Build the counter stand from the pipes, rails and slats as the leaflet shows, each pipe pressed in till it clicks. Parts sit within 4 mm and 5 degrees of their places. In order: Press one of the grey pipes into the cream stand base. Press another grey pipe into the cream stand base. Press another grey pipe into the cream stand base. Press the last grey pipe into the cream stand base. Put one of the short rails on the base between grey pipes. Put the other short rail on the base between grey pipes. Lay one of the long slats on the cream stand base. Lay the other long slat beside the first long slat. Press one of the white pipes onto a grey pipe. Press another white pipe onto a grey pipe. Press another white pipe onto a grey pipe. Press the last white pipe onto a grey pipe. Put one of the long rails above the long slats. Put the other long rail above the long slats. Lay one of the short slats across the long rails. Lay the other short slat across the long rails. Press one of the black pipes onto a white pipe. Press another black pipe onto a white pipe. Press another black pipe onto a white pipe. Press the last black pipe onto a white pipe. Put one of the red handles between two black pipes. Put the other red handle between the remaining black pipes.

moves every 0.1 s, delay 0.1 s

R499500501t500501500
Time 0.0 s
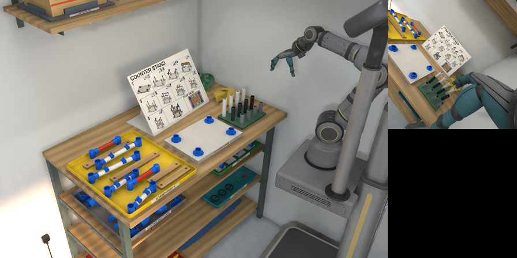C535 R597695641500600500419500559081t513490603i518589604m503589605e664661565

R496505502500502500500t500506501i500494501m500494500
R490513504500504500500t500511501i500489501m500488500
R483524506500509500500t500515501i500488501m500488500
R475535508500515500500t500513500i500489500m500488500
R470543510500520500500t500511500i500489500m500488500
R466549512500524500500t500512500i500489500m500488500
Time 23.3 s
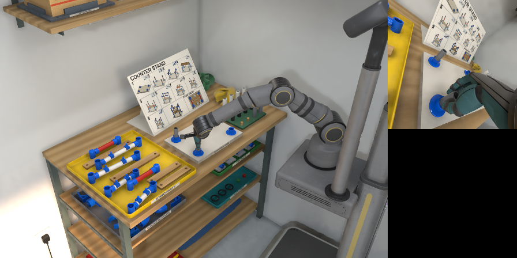C535 R506759594500600506496494600017t513525604i518556605m504555605e581680569

R501488501t500491500i500507500m500507500
R502478502i500505500e506492505
R505465507
R511456514499501500500
R523455526499502500500
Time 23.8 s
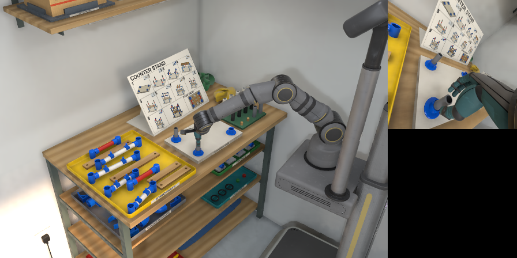C535 R507751595500600506496494600034t512516604i518562605m504562605e584676571

R535460535
R544469544499503500500
R547476550
R548483554499503499500
R548488556499503499500
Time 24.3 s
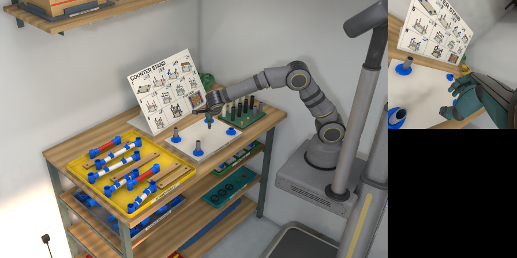C535 R520739609499600505499495600034t512516604i518562605m504562605e595666574

R550493556498503499500
R551496557
R552499556498502500500
R552502556499502500500
R552506554499503500500
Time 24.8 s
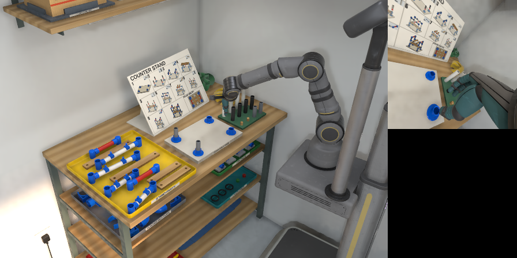C535 R539737630500600503502497600034t512516604i518562605m504562605e607660578

R552509553
R552513553499503500500
R552516553
R550517552499503500500
R547518550
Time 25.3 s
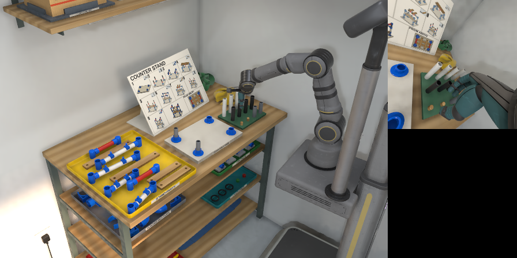C535 R560742652500600501505499600034t512516604i518562605m504562605e614658582

R544519548499502500500
R541522546499502500500
R534523537499502500500
R526522528
R515515517
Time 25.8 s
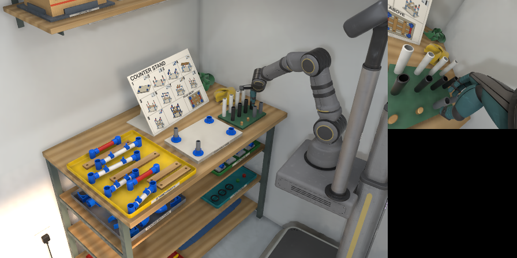C535 R574750668500600500508500600034t512516604i518562605m504562605e613660589

R508509509
hold
hold
R500500500
hold
R500501500
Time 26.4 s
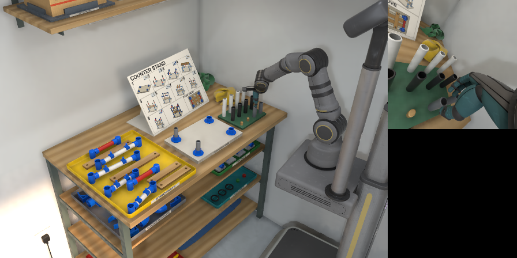C535 R576752671500600500508500600034t512516604i518562605m504562605e612661591

R500509500
R501519499
R501525499
R501526499
R501519499500501500500
hold
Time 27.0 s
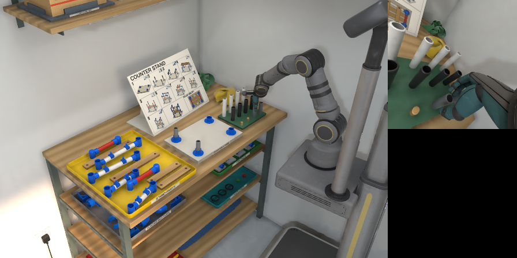C535 R576760670500600500508500600034t512516604i518562605m504562605e608663592

R500504500
hold
hold
hold
R500500501t500504500i499497500m500497500
R500501502t500506500i499495500m500495500
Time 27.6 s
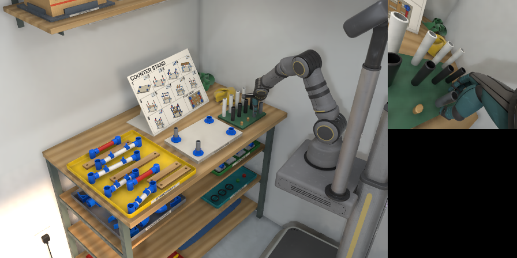C535 R576761670500600500509500600033t512517604i518562605m504562605e607663593

Rm500495500
Rt500505500i500495500m500495500
Rt500504500i500495500m500495500
R500500501t500504500i500495500m500495500
Rt500504500i500495500m500495500
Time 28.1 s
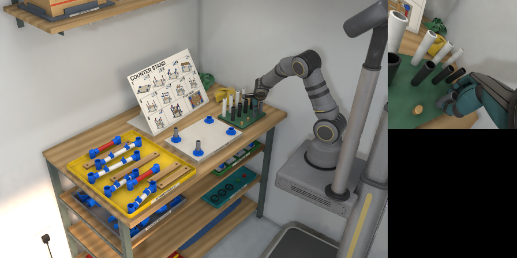C535 R576762670500600500509500600019t513524605i517555605m504555605e607664593

Rt500504500i500495500m500495500
Rt500499500i501500500m500495500
Rt500503499i500498499m500499499
Rt501509497i500495498m500499498
Rt501513497i499493498m500499499
R500498500t501511497m500498499
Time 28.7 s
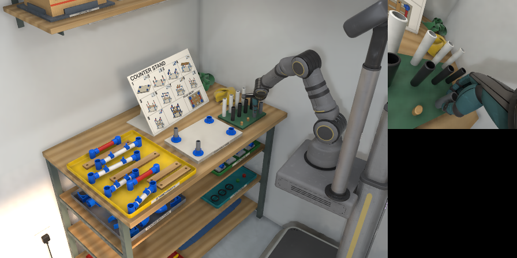C535 R576762671500600500509500600014t513525604i518552605m503551605e606664593

R500491500m500497499
R500481500i500493498
R500468500m500496498
R498457498
R488448496i499492497
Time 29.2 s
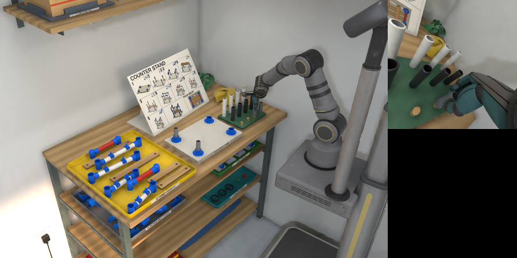C535 R576756670500600500509500600013t513527604i518552605m503552605e611661591

R475445495t501510497
R459451493
R446462490t501511497
R437476487
R433488484t501512496i500492498
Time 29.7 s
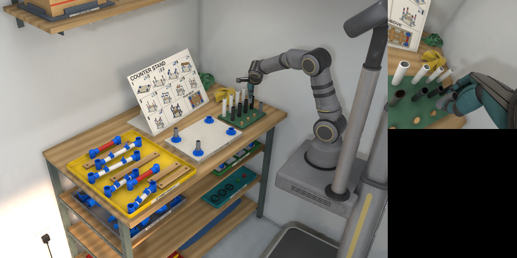C535 R567739668500600500509500600013t513526604i517552605m503551605e613659588

R432500483t501513496m501496499
R432509483
R434519484500499500500i499491497
R436526485
R441532487e461535511
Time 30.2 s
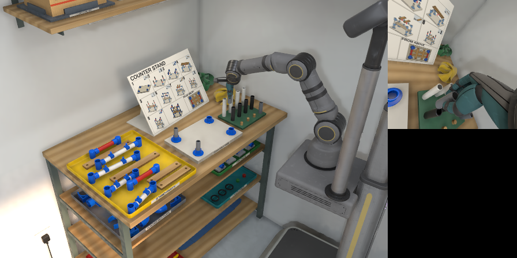C535 R539739661501600500509500600012t512527604i518552605m504552605e597669591

R447534489e464537510
R459532492e471533508
R470528494e478527505
R483519497
hold
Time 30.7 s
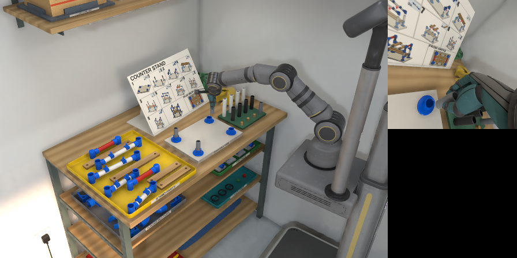C535 R522750658501600500509500600012t512527604i518552605m504552605e587679594

hold
hold
hold
R501500500501500500500t501511497i500492497
R500501500503500500500t501509498i500493498
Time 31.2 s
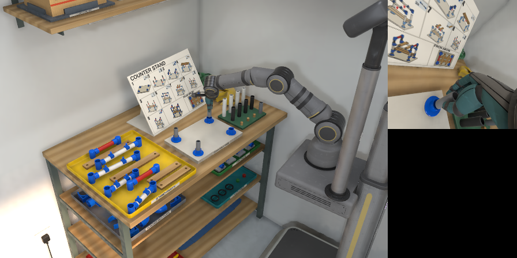C535 R520753657500600500508500600012t512527604i518551605m504552605e585682594

R500502500506500500500t501508498i500494498m500497499
R500504500t501508498i499495499
R500506501t501507498i499496499
R500507501m500498499
R500508501
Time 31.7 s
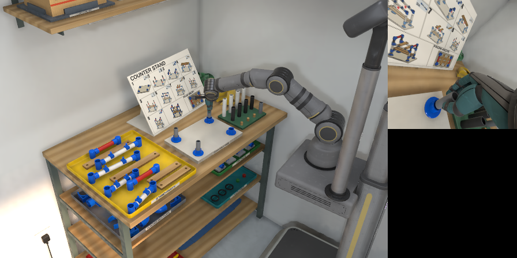C535 R519754657500600505508495600013t512526604i518552606m503551605e584682593

R501507501t501506498
R501507501
R501507501
R500507501
R500507501
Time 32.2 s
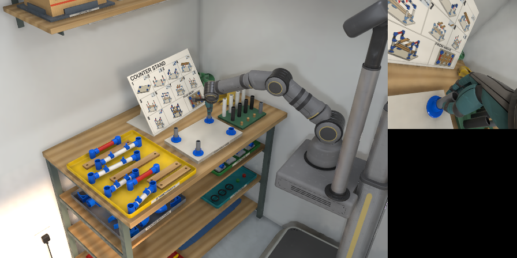C535 R520757658500600505508495600013t512526604i518552606m503551605e583683593

R500506501
R501506501
R501506500
hold
R500503500500501500500
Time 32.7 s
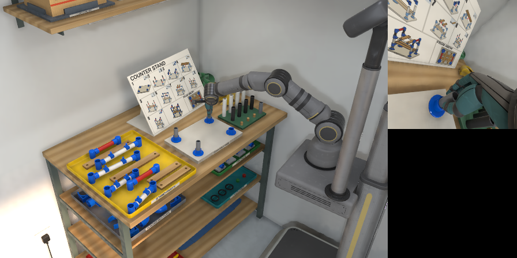C535 R520759658500600506508494599013t512526604i518552605m503552605e583684593

hold
R500502500
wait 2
R500501500t501503500i500498500m500499500
Rt499500500i500499500m500500501
R500500500t500499500i500501500m500501500
R500499500t500498500i500502500m500502500
R500498500t500498500i500503500m500502500
R500496500t500497500i500503500m500503500
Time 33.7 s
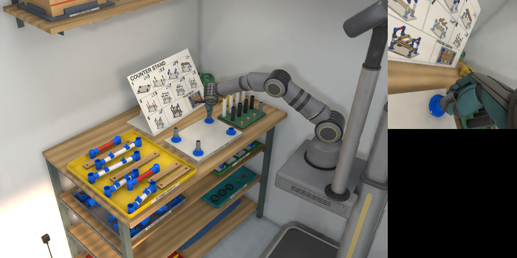C535 R520760658501600506509494599017t512524604i518554606m503554605e582684593

R500488500t500492500i500509500m500509500
R501477500500501500500t501493500
R507464502500502500500
R516455504499504500500
R531452509499505500500
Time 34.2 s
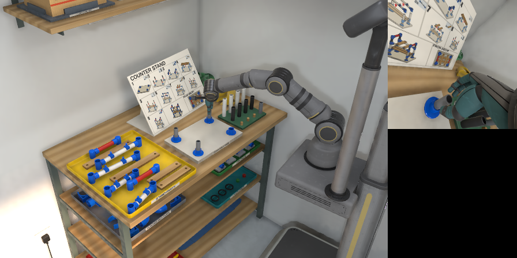C535 R521751658501600506511494599033t513517604i518563606m503563606e585680592

R545455514498506500500
R557464519498506500500
R565474522498507500500
R569485523498507500500
R572495523499507500500
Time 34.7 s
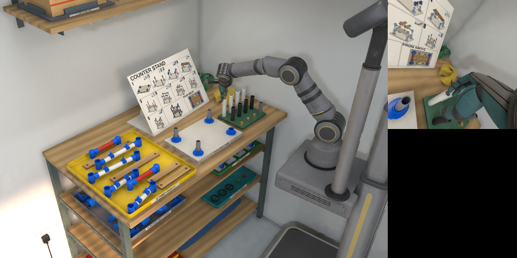C535 R541738665500600503519497598034t513517604i518563606m503563606e598668591

R572503523499507500500
R571511524498507500500
R570518524498507500500
R567524523498507500500
R563527521498507500500
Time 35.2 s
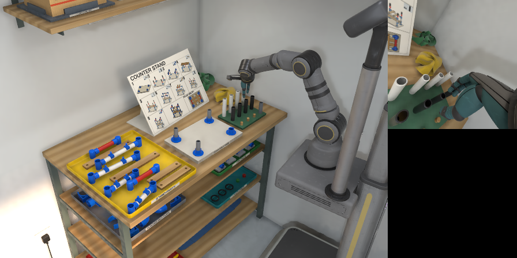C535 R565741673500600502527498596034t513517604i518563606m503563606e606663591

R557527518499506500500
R545527514499505500500
R533525510
R519518506
R510511503500501500500
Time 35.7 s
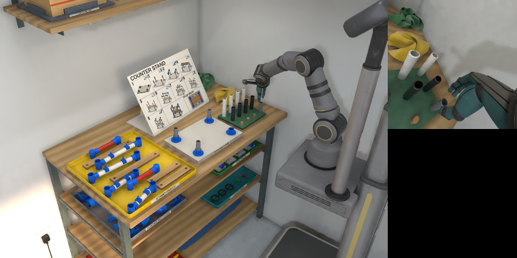C535 R584751679500600500533500594034t513517604i518563606m503563606e609663595

hold
hold
hold
hold
R499509500
R498518500500501500500
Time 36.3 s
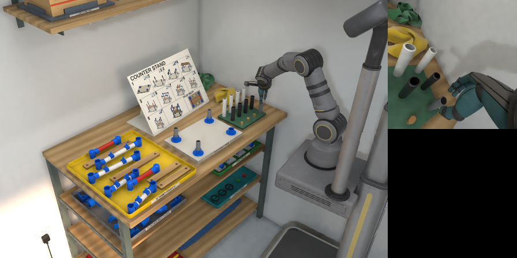C535 R585753679500600500534500594034t513517604i518563606m503563606e609664595

R498525501
R499526501e491509510
R500519501
hold
hold
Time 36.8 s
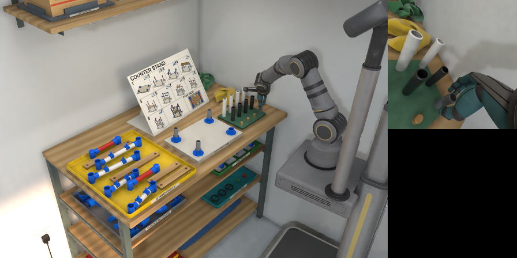C535 R585761680500600500535500594034t513517604i518563606m503563606e605667598

hold
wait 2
R501501500t500505500i500493499m500494499
R501502499
Ri500493500m500495500
R500501500t500504500i500495500m500496500
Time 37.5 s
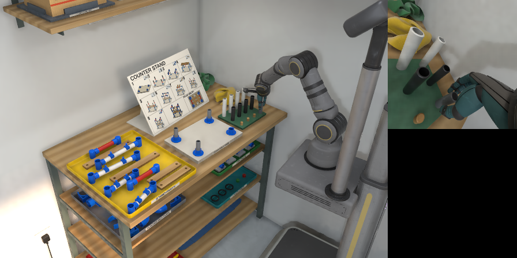C535 R585762679500600500535500594027t513520604i518558605m503559605e605667598

Rt500503500i500496500m500496500
Rt500503500i500494500m500495500
Rt500504500i500495500m500495500
Ri500499500m500495500
Rt500499500m500495500
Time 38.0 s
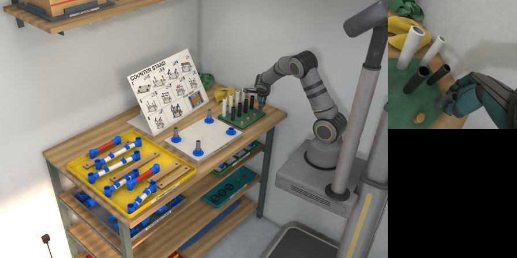C535 R585762679500600500535500594016t513523604i518552606m503553605e605667598

Rm500495500
Rm500495500
Rt500504499i499497499m500500499
R500498500t501509498i499494498m500499498
R499490499i499495499m500500499
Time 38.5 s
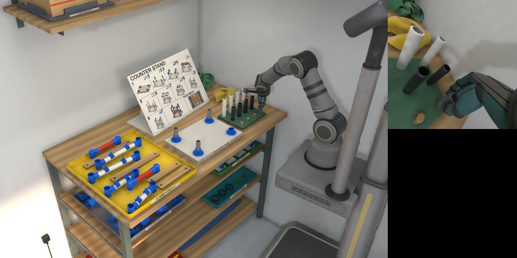C535 R585762679500600500535500594014t513523604i518552605m503548605e605667598

R499479499i500495498m501498499
R499463498500499500500t500508498i500493498
R496451495500498500500t500509498m500497499
R485449482500497500500m500497499
R472455467499496500500t501509498
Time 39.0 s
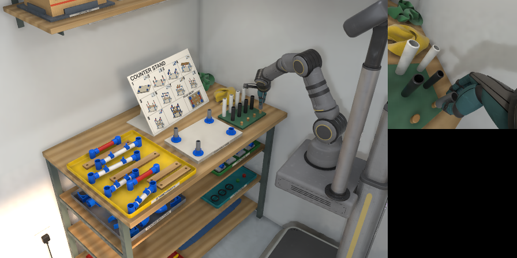C535 R584751678500600501534499594012t512525604i518551605m503548605e611662594

R461471453499496500500t502510498
R454487445499496500500t502511497i499492497
R451501443500496500500t502512496i499491497m500496498
R450510443500496500500t502513496
R449512443500496500500
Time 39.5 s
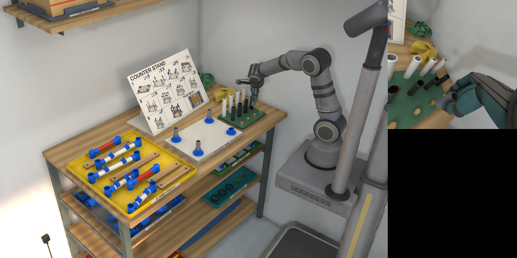C535 R569743660500600500529500596012t512525604i518551605m503548605e612659585

R450512442499496500500
R451511444499495500500
R454512449
R463516459500497500500
R473518470500498500500
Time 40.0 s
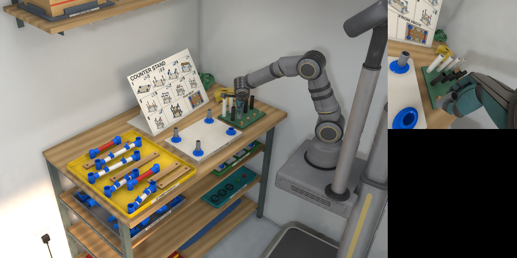C535 R551748639500600500523500597012t512525604i518551605m503548605e606661581

R484515482
hold
hold
hold
hold
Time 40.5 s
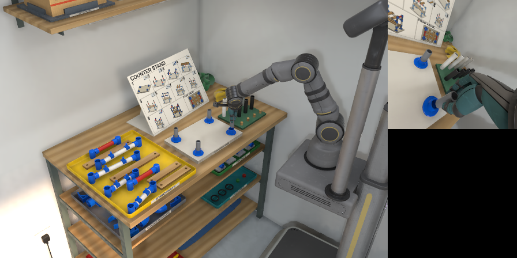C535 R545752633500600500522500598012t512525604i518551605m503548605e602662581

hold
R501501500t502511497m500498499
R500503501500499502500t502510498i500493498m500498500
R500505501500499503500t502508498m500499500
R499507502500499504500t502507498i500494498
R500508501t501504499i499496499m500499500
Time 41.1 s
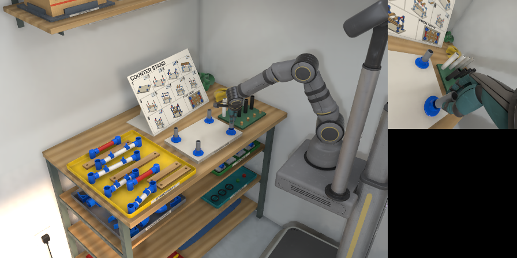C535 R545753633498600500521500598012t513525604i518551605m503548605e602662581

R500508501
R500507500
R500507501t501504499m500500499
R500508501
R500509502
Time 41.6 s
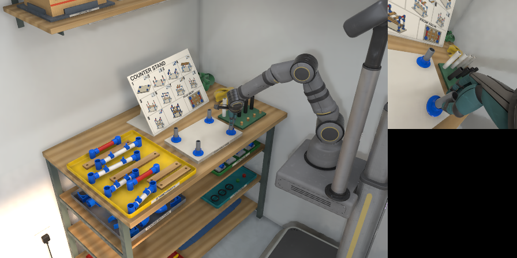C535 R545756633496600500521501598013t513525604i518552606m503548605e601663581

R500509501t500505499i500495498
R500508501i500494498
R501508500t500506499m501499500
R500509500
R500509500i500495499
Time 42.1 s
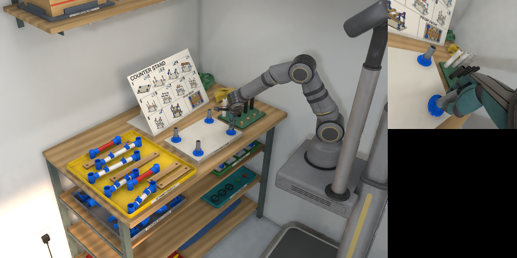C535 R545759633496600500521501598012t512525604i518551605m504549605e600663581

R500499501
R500497501
hold
hold
hold
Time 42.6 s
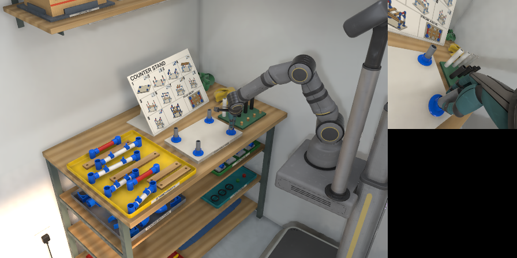C535 R545759633496600500521501598013t512525604i518551606m504549605e600664581

hold
R501501500t502505499i499496499
R500503500t502504499
hold
hold
hold
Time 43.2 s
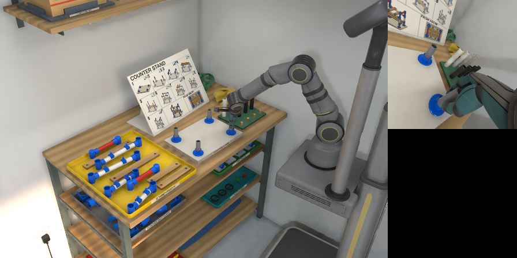C535 R545759633496600500521501598013t513525605i518552606m504548605e600664581

R501502501t502505499
Rt502507498i500494498m500498499
R501502501t502508498
R501502501t502509498i500493498m500497499
hold
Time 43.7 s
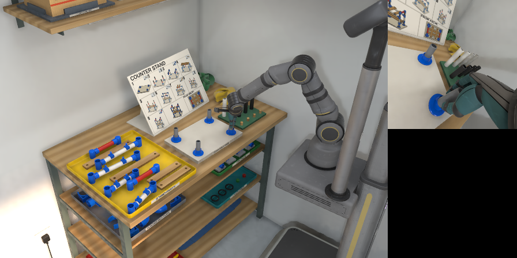C535 R545759633496600500521501598012t513525604i518551606m504548605e600664581

hold
hold
R500502501t501510497i499491497
R500503501
Rm500497498
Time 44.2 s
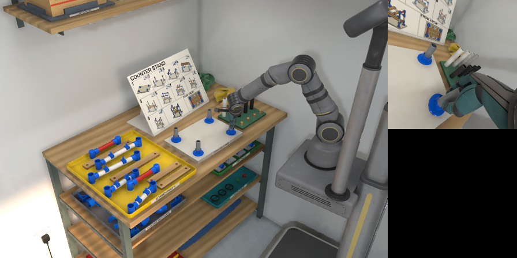C535 R545759633496600500521501598012t513525604i518551606m504548605e600664581

Rt502510497
hold
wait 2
R501503501t502512497i500490497
Rt502513496i500490496m500496499
hold
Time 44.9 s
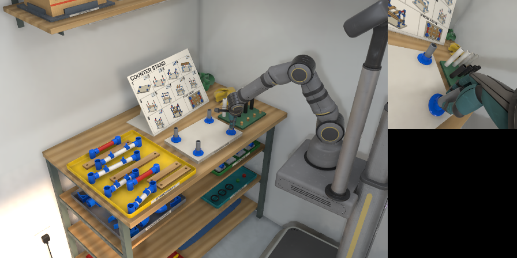C535 R546760633496600500521501598011t513526604i519551606m504548604e600664581

hold
hold
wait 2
R500503500t502514496i498488496m500496498
R500504500t502515496
hold
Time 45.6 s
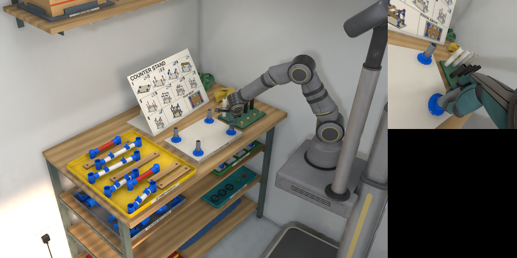C535 R546760633496600500521501598011t513526604i519551605m503547605e600664581

Ri499487495
hold
hold
hold
R500500500t502513496i500489496
R500497499501500499500
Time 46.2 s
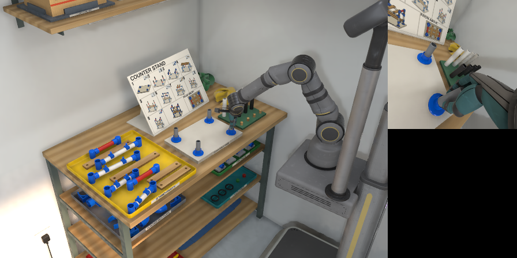C535 R546760633496600500521501598011t513526604i518552605m503547605e600664581

R499496499502500496500
R498496499504500492500
R498497499505500489500t502512496
R498497499506500488500
R498498499506500488500m500497498
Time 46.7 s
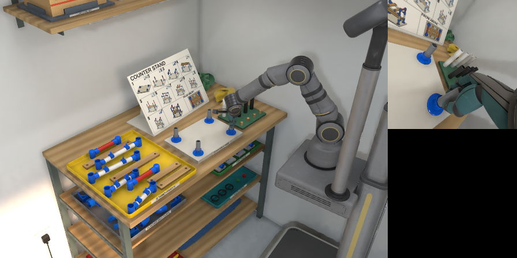C535 R546759633504600504521495598011t513526604i519551605m503547604e598665581

R498498500506500488500i498490497
R498500500
R499500500503500495500
hold
hold
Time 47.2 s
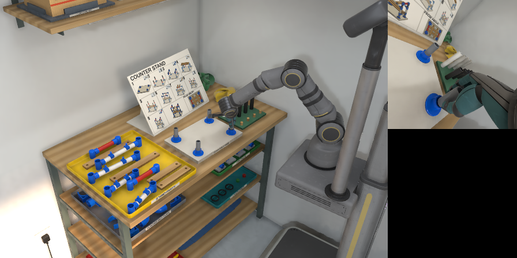C535 R545758633516598510520487597011t513526604i518552606m503547604e593668580

hold
hold
R501499501500500504500t501512497
R502499501500500509500
R503498501500500513500
R503498501500500515500
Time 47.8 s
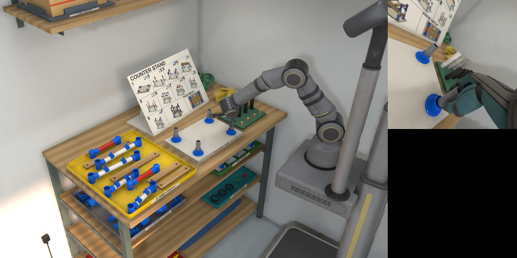C535 R545758633511599511520487597011t513526604i518551606m503547604e594667580

R502500501t501512496m501498499
R501502501500500507500
R500503501
R500504501
R500505501
